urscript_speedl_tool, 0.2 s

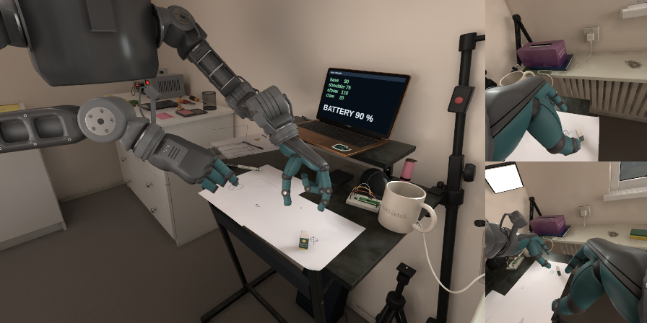R -44 243 462, 46 71 53, 75 1 -67, 33, tips 15 13 125, 15 80 126, 6 43 74, -10 40 67. L 129 308 465, -11 93 -35, -96 -1 28, 34, tips 15 -13 124, 15 -81 125, 6 -43 74, -10 -40 66. Camera 413, 0 42 91, 100 0 0

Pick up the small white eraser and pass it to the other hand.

speedl(in_tool([0.000, 0.000, 0.000, 0.00, 0.00, 0.00]), a=5) # right
rq_move(166) # right
set_thumb([0.000, 0.000, 0.000]) # right
set_index([0.000, 0.000, 0.000]) # right
set_middle([0.000, 0.000, 0.000]) # right
set_ring([0.000, 0.000, 0.000]) # right
speedl(in_tool([0.000, 0.000, 0.000, 0.00, 0.00, 0.00]), a=5) # left
rq_move(165) # left
set_thumb([0.000, 0.000, 0.000]) # left
set_index([0.000, 0.000, 0.000]) # left
set_middle([0.000, 0.000, 0.000]) # left
set_ring([0.000, 0.000, 0.000]) # left
